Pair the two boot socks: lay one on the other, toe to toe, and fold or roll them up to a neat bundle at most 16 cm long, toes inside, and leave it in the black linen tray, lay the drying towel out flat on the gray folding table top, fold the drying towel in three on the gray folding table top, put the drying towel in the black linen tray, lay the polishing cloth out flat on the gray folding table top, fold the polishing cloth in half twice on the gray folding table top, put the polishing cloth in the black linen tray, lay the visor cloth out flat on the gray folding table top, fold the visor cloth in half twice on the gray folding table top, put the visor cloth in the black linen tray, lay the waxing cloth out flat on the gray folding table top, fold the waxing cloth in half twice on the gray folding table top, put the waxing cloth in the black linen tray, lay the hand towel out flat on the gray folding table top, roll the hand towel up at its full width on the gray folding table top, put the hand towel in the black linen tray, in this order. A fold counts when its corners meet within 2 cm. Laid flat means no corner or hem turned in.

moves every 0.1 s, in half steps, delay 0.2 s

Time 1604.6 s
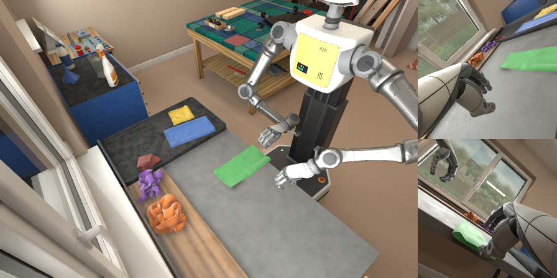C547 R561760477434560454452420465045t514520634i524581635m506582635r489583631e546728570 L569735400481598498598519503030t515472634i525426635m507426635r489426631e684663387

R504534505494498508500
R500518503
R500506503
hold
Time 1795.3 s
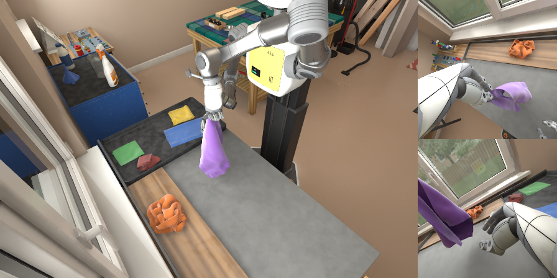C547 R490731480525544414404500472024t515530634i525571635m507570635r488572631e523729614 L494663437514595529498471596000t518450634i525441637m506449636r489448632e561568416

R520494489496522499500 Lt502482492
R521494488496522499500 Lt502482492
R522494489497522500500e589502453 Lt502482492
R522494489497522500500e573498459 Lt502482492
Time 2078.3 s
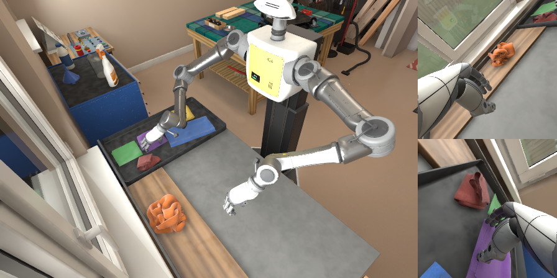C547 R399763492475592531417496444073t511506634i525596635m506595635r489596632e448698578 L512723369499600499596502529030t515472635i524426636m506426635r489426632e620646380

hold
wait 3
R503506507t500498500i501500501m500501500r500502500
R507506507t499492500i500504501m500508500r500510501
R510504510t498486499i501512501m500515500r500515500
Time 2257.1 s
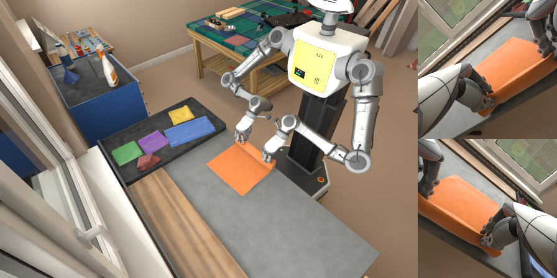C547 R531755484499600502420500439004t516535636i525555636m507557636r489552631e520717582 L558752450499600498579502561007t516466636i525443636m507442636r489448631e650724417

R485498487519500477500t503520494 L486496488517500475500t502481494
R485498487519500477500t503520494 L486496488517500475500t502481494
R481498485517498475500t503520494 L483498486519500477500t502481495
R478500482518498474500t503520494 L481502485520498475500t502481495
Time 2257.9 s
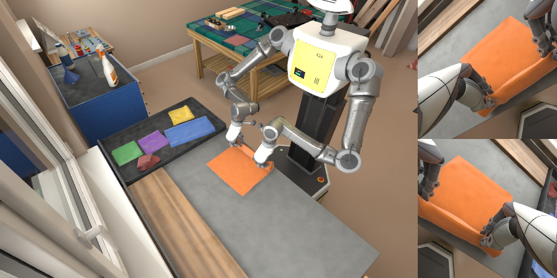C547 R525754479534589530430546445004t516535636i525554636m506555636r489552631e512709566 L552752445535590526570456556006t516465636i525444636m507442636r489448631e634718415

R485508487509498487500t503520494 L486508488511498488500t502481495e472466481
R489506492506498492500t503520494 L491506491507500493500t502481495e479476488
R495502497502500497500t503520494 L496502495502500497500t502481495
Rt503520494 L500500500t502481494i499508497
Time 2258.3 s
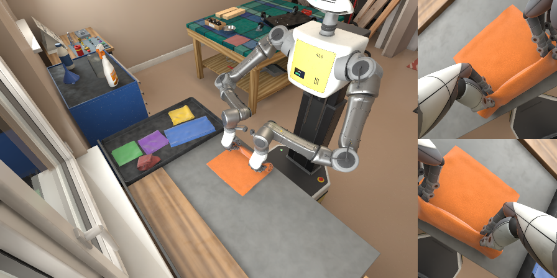C547 R522756475546580539438560450003t516535636i525554636m506555636r489552631e511706559 L548754442546581536563441551006t516465636i525444636m507442636r489448631e627710409

Rt503520494 Lt502481494m500506498
R500500503t503520494 Lt502481494
Rt503520494 Lt502481494
Rt503520494 Lt502481494
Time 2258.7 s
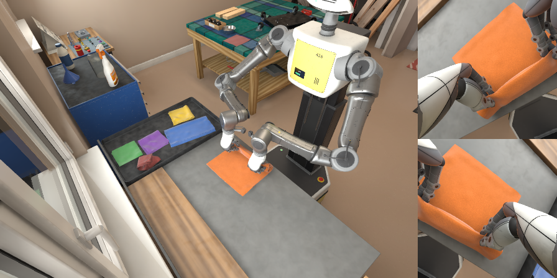C547 R521756475547579540439562451003t516535636i525554636m506555636r489552631e511705558 L548755442548580537562440550006t516465636i526444635m507442636r489448631e626709409

Rt503520494 Lt502481494
Rt503520494 Lt502481495
R497500498502502501500t503520494 L497500498500502500500t502481495
R492502494502504501500t503520494 L492502494500504500500t502481495
R490502493500504500500t503520494 L489502492500504500500t502480494
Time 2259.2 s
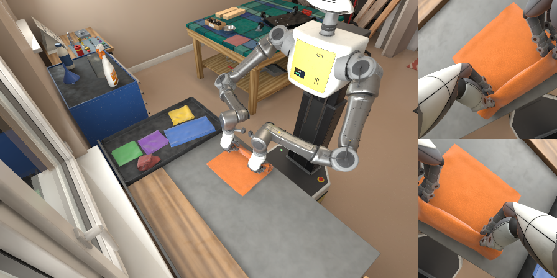C547 R521757475547579540439562451003t516535636i525554636m506555636r489552631e511705558 L548755441548580536562440550006t516465636i526444635m507443636r489448631e626709409

R491500496500504500500t503520494 L490502493500504500500t503480494
R494500498t503520494 L495500497t502480494
Rt503520494 Lt502480494
Rt503520494 Lt502480494
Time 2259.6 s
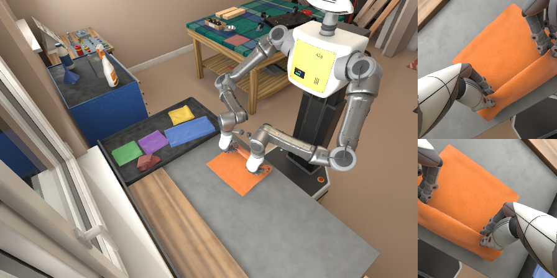C547 R519757473548578539437562453004t516535636i525554636m506555636r489552631e511705556 L545756440549580535564440548006t516465636i526444635m507442636r489448631e624708409

Rt503520494 Lt502480494
Rt503520494 Lt502480494
Rt503520494 Lt502480494
R500498500499500502500t502517495i498495498m500497498r500502500 L500498500499500502500t502483495i498505498m499504498r500498500
R497496498495500504500t501506497i500509501m500507499r500512501 L497496498497500505500t500494497i499494500m499494499r500488501
R493494495491500509500t499493498i500515500m500518499r500525502 L493494495493500510500t499507498i500483500m499487499r500475502
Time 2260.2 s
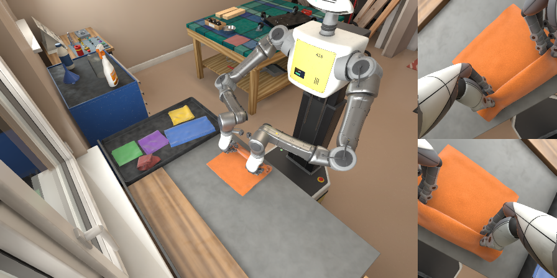C547 R518757473548579539437562453004t516535636i525554636m506555636r489552631e511705556 L545756440549580535564440548006t516465636i526444635m507442636r489448631e624708409

R489492495489500516500t498488498i500520499r500518500 L490494493489500516500t498512498i499483500m500483499r500481500
R487492494483502525500t498485499i499518498m500517499 L489492492483500525500t498513499i499483499m500484499r500491499
R487492491479502529500t499492500i500510499m500508500r500506498 L489492492479500529500t499508500i499492500m500491500r500494499
R490492493478500531500t500498500i500503500 L490492493478500531500t500502500i500497500m500497500
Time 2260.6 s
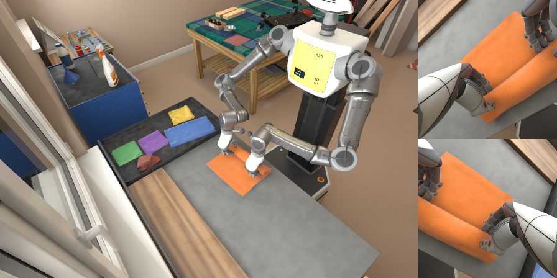C547 R516757471541585534432553449027t515528634i525572636m506572635r489573632e511705558 L543755438541586529569449552029t515472634i525427636m506427635r489427632e625708408

R493494495478500531500 L493494495478500531500
R497496498478500528500r500502500e505512528 L495496497479500529500m500501500
R498498499479500527500 L498498499480500528500e527510500
R500500500485500521500 L500498500485500521500
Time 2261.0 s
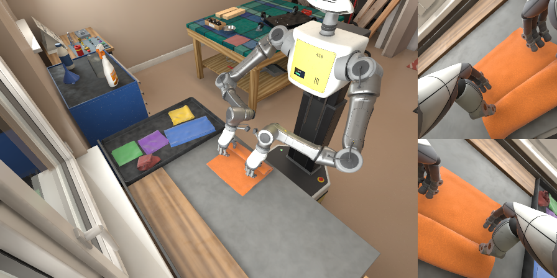C547 R513756469520596519423527443038t514524634i525578635m507578635r489578631e512708563 L540754436521597514577475558039t514477634i525422636m506422635r489422632e631710408

L502498501492500511500
R502500501498500503500 L502500501
hold
hold
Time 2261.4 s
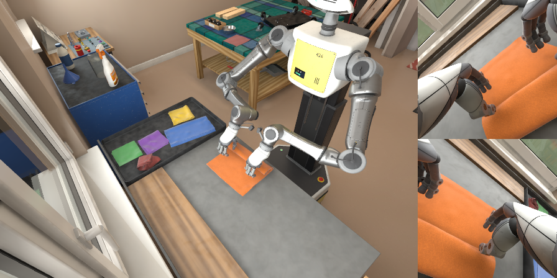C547 R512756468509599510420513441038t514524634i525578635m507578635r489578631e513710568 L540754436509599505579490560038t514477634i525422636m506422635r489422632e636712408

R509494509499498502500t500497500i500503500m500503500r500503500 L508494506499498502500t500503500i500497500m500497500r500497500
R518490513497496505500 L515488510497496505500
R528486519491494509500m500502500 L522484518491494509500
R533484523490492510500 L528484522490492510500
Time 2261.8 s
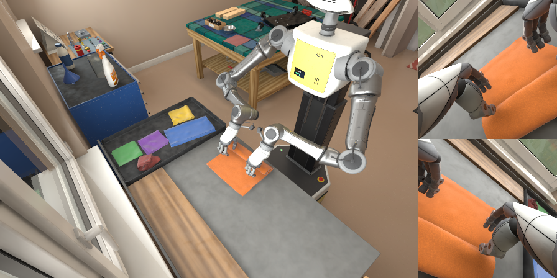C547 R513756469508599509421511440040t514523634i525579635m507580635r488580631e513710568 L540753436508600505579491561041t514478634i525421636m506421635r489420632e636712408

R536488525493492510500 L534490524493494510500
R535494527495496507500 L534496524494496508500
R535500527497498505500 L534500524495498504500
R533502526498500503500e509510519 L535502527496500502500e515510506
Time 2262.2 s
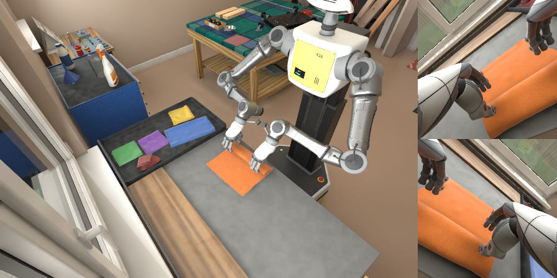C547 R519753474500600503423502436043t514521634i525581635m507581635r488581631e515712575 L546750440500600500576500565044t514479634i525419636m506419635r489419632e640715410

R532500527498500503500 L534502529498500503500
R534500529498500503500 L534500529498500503500
R534500529 L535500530
R534504529499500502500 L535504530
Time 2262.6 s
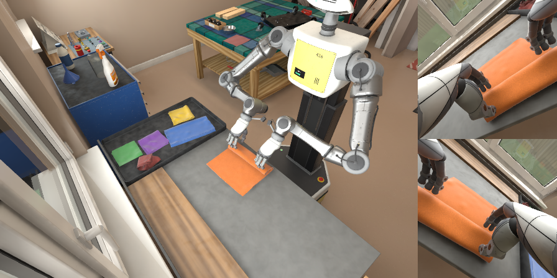C547 R526754479497600501424498436043t514521634i525581635m507581635r488581631e517715580 L553751446497600497576504565044t514479634i525419636m506419635r489419632e645718412

R532510525e511508515 L530510526499500502500
R526516518 L527516521
R518520513 L517520514e509504504
R510522507 L510520507
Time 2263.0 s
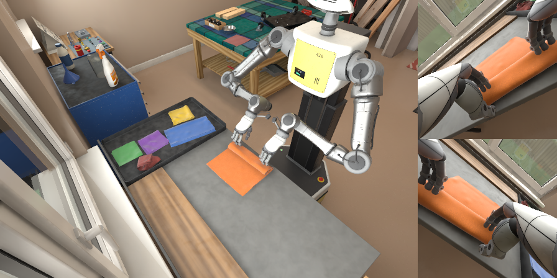C547 R532755485496600500424497436043t514521634i525581635m507581635r488581631e521717584 L560752452496600496576506565044t514479634i525419636m506419635r489419632e649722415

R505516503 L503512502
hold
hold
hold
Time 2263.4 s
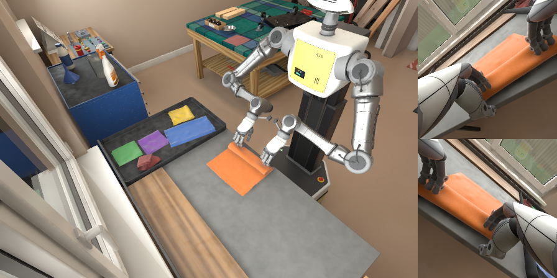C547 R534759486496600500424497436043t514521634i525581635m507581635r488581631e523719586 L561756453496600496576506565044t514479634i525419636m506419635r489419632e651723416

R496498499 L498498499
R492498497 L493500495
R490498493 L490500490
R488498489 L488500489
R488496489 L488500489
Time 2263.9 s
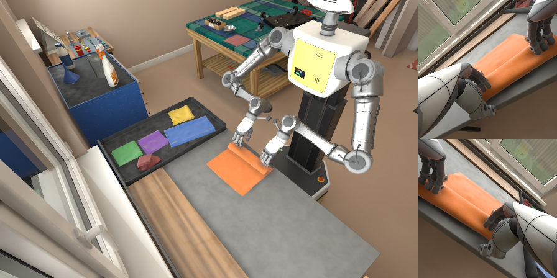C547 R533759485496600500424497436043t514521634i525581635m507581635r488581631e522719586 L560756452496600496576505565044t514479634i525419636m506419635r489419632e650723416

R488498489 L487500491
R487498491 L487498491
R487498491 L485498490
R486498488 L484498489
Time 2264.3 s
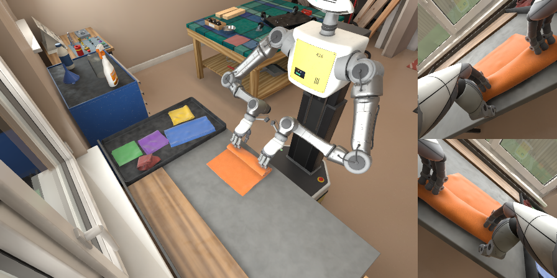C547 R530759483496600500424497436043t514521634i525581635m507581635r488581631e521718584 L557756450497600496576505565044t514479634i525419636m506419635r489419632e649722415

R486498488 L485498490
R486498488 L488498489
R487498491e490490490 L488498489
R488498489 L486498488
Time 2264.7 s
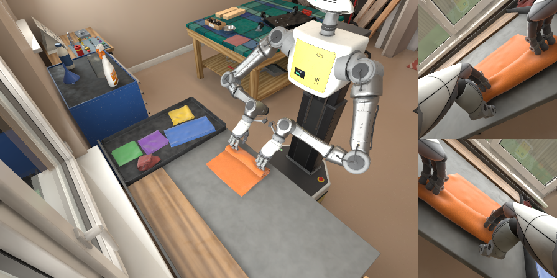C547 R527759480496600500424497436043t514521634i525581635m507581635r488581631e520717582 L554756447497600496576505565044t514479634i525419636m506419635r489419632e647721414

R485498490 L486496488e485488490
R485498487 L486496488500500500500
R486498488 L486496488
R488498489 L488498489
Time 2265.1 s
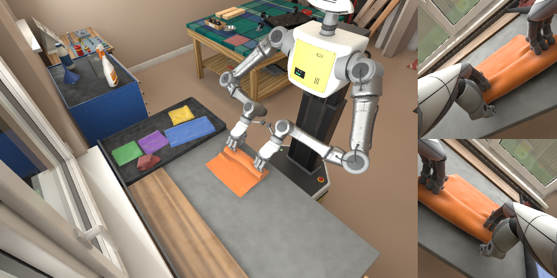C547 R523759478496600500424497436043t514521634i525581635m507581635r488581631e518716581 L551756444497600496576505565044t514479634i525419636m506419635r489419632e645719413

R488498489 L487498491
R486498488 L488498489
R488498489 L488498489
R489498492 L490500490
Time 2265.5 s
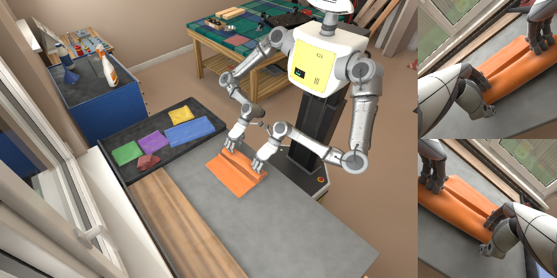C547 R520759475496600500424497436043t514521634i525581635m507581635r488581631e518715579 L548756442497600496576505565044t514479634i525419636m506419635r489419632e643718412

R493498495 L492498494
R497498498
hold
R502498501
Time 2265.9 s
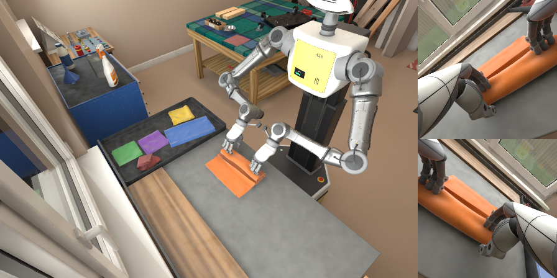C547 R518759473496600500424497436043t514521634i525581635m507581635r488581631e517714577 L545756440497600496576505565044t514479634i525419636m506419635r489419632e642717411

hold
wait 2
R500492503 L502492501
R502486504 L503484502500502500500
R508486506499502502500 L508486506
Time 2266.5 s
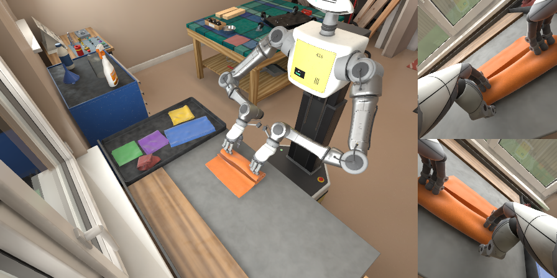C547 R518758473496600500424497436043t514521634i525581635m507581635r488581631e517714577 L545756440497600496576505565044t514479634i525419636m506419635r489419632e642717411

R515494510 L513492509499500502500
R518504513499500502500e505504506 L516502511498500503500
R518510513498500503500 L515512510496500502500
R516514509 L511516508496502502500
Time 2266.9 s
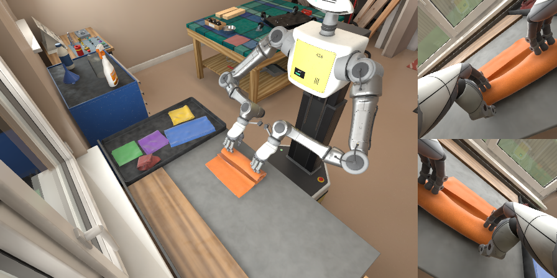C547 R520757475496600499423496436043t514521634i525581635m507581635r488581631e517715578 L547753441496600496576506564044t514479634i525419636m506419635r489419632e643717411

R514514508498500503500 L511516508
R518510513499502502500 L518512513
R525504517 L525506517e514504500
R528500519500502500500 L525500520499502502500
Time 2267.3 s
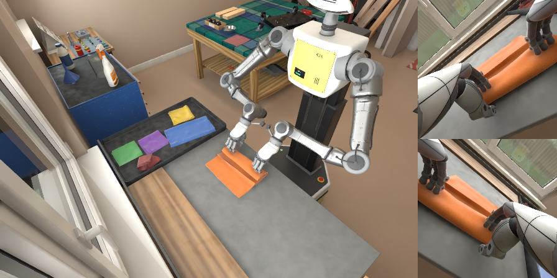C547 R523760476493600498423493436043t514521634i525581635m507581635r488581631e519716580 L549757443495600494577508563044t514479634i525419636m506419635r489419632e645719412

R527500521499502502500e509506509 L525500520
R527500521499502502500 L523498519499502502500
R523500519499502502500 L522500520499502502500
R523500519499502502500 L522500520499502502500
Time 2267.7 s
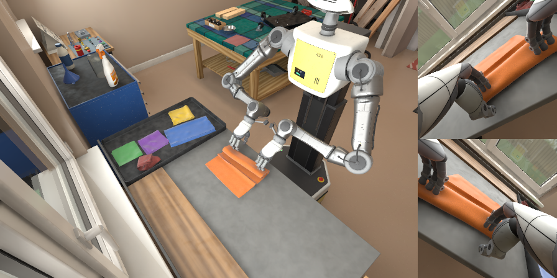C547 R528760481493600497422492438043t514521634i525581635m507581635r488581631e522719582 L555757447493600493577509563044t514479634i525419636m506419635r489419632e649720413

R523502519498502503500 L523500519498502503500
R525500520495502507500 L525502517495502507500
R528502520494502508500 L526502518494502508500
R528504520491502513500e520512517 L526502518491502513500e524506504
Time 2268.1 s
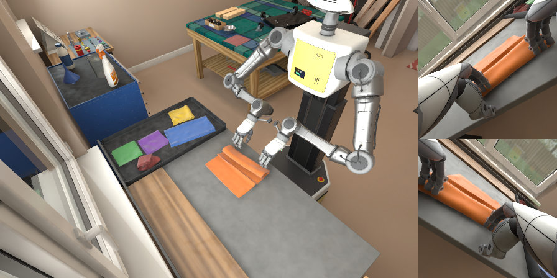C547 R533761484491599495421490439043t514521634i525581635m507581635r488581631e525721585 L559757451491599491578512561044t514479634i525419636m506419635r489419632e652722415

R528506520489502516500 L525506517489502516500
R523506519486502520500 L521508515486502520500
R520508514484502523500 L520508514484502523500
R516510511483500525500 L516510511481500523500
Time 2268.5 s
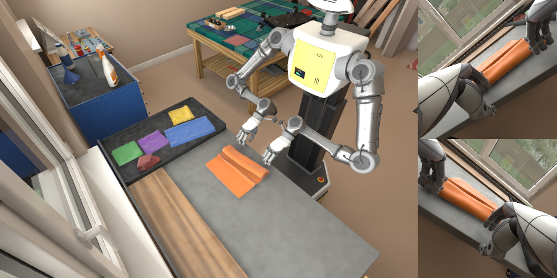C547 R538761488481597488422477442043t514521634i525581635m507581635r488581631e529724590 L564758454481597484577525559044t514479634i525419636m506419635r489419632e658724417

R515512510482500526500e519508518 L513512509480500525500e522508513
R510512510482500526500 L509510509482500526500
R508512506479500527500 L510510507482500526500
R508512506480500525500 L508512506482500526500
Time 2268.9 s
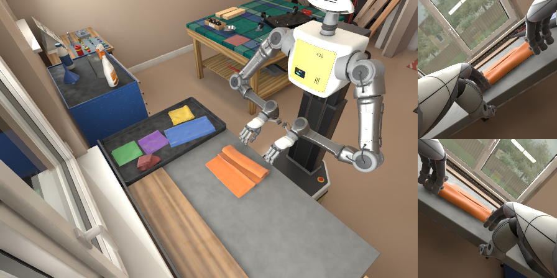C547 R540763490466591478427459446043t514521634i525581635m507581635r488581631e535727594 L566760456467590473572543554044t514479634i525419636m506419635r489419632e663726420

R507512507482500526500e510508502 L508512506480500528500e506508509
R507510505482500526500 L507512505480500528500
R503510502482500526500 L505510503482500526500
R503510502485500521500 L505508503486500520500
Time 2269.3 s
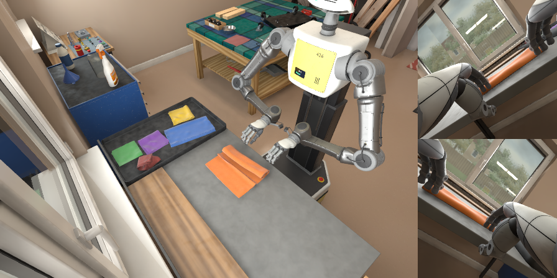C547 R540765490447577464438436454043t514521634i525581635m507581635r488581631e538729596 L568762457448575459560566546044t514479634i525419636m506419635r489419632e666728423

R503506502490498515500 L504506501490502515500
R503502502494498508500 L503502500494502508500
L502500501
hold
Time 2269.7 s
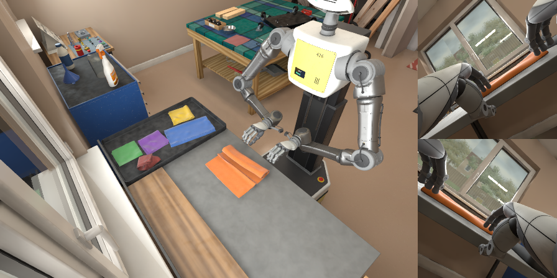C547 R540766490438565457448424461043t514521634i525581635m507581635r488581631e540730595 L568764457438563453551578538044t514479634i525419636m506419635r489419632e666730425

hold
R500492500505500493500 L501492498505498493500
R498486499509500487500 L500486497509498487500
R498480496514502480500 L500478497514500480500e501488484
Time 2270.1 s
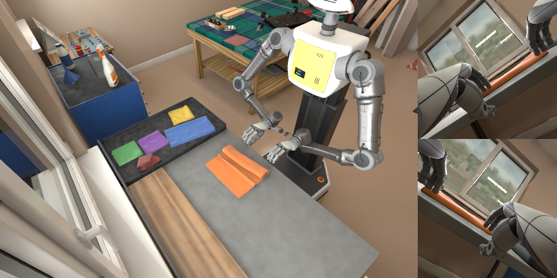C547 R540766490438565457448424461043t514521634i525581635m507581635r488581631e541730595 L568764457439563453551577538044t514479634i525419636m506419635r489419632e666730425

R496474495517502475500e486490500 L498474496517500475500
R495472494519500472500 L495472497519500472500
R491472491521500471500 L492472497521500473500
R485472490520500472500 L489470492521500473500
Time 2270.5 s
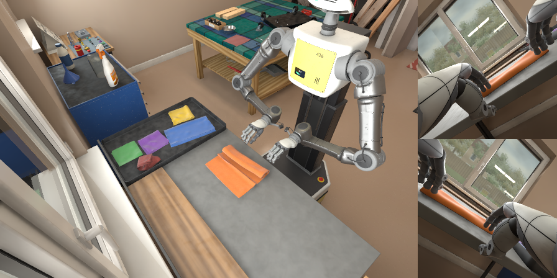C547 R540763490449578465437438453043t514521634i525581635m507581635r488581631e539729596 L568760457450577461562564547044t514479634i525419636m506419635r489419632e667728423

R480472486520500472500e472488478 L486472488520500472500e472488480
R475474483521500473500 L481476485520500472500
R473476479521500473500 L477478484519500472500
R473482479517500475500 L474482484517500475500
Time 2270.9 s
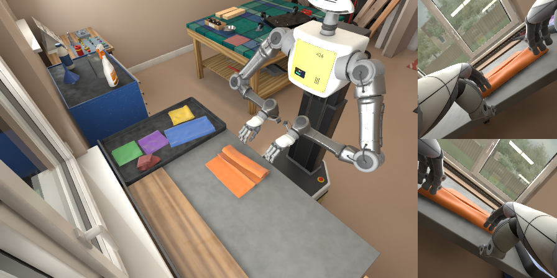C547 R538758488467592478426460445043t514521634i525581635m507581635r488581631e534727594 L565755455467591474573542555044t514479634i525419636m506419635r489419632e664726420

R472488478514500480500e468482465 L474486484514500480500
R467492477510500485500 L473490483510500485500
R464496475509500487500 L472494480509500487500e464482482
R464496475509500487500 L469494478509500487500
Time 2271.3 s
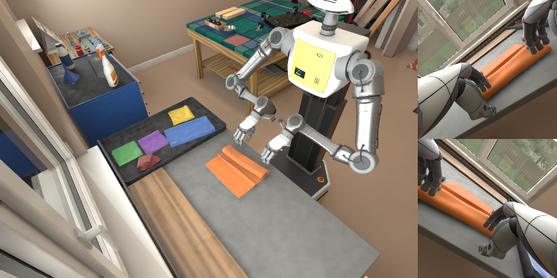C547 R532755483483598490421480442043t514521634i525581635m507581635r488581631e528724586 L560752451483598486578522559044t514479634i525419636m506419635r489419632e656723416

R464496475508500489500 L468496475508500489500
R467506477506500492500 L470506477506500492500
R473516483503500495500 L475514480503500495500
R484520491 L487518491
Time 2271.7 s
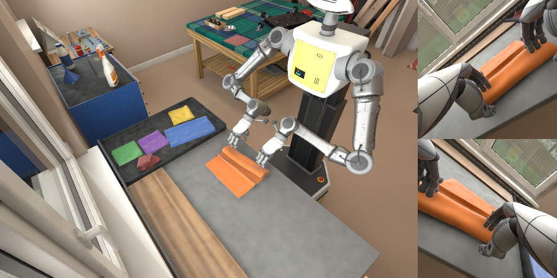C547 R525755478492600497420492440043t514521634i525581635m507581635r488581631e523720580 L553752446492599493579511560044t514479634i525419636m506419635r489419632e649720413

R494516498500500500500e497496498 L497518498500500500500
R499510502 L502512501
hold
hold
